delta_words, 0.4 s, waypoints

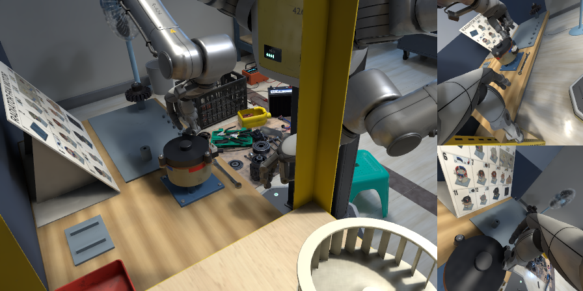R -118 442 722, 0 100 0, -69 0 72, 6, tips 17 34 122, 18 67 123, 7 46 77, -11 44 68. L 124 485 556, 0 100 0, 98 0 -21, 104, tips 9 10 133, 26 -112 134, 7 -112 135, -11 -43 71. Base. Camera 553, -5 56 82, 100 8 0

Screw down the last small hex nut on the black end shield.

R left 1 ccw 18 open 1t500500500i500500500m499501504r500499503 L right 0 close 1t500500501i500500500m500499500r500500500 B500500500
